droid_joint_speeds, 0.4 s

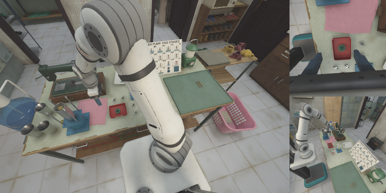R joints -35 24 112 1 44 -54, 454 275 234, -1 1 -100, 100 -4 -1, 75. Torso joints 580. Base. Camera -7 129 801, 56 -17 -81, -30 -96 0

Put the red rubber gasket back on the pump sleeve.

[0.39, 0.06, 0.39, 0.00, -0.45, -0.39, 0.32, 0.000, 0.000, 0.000, 0.000]
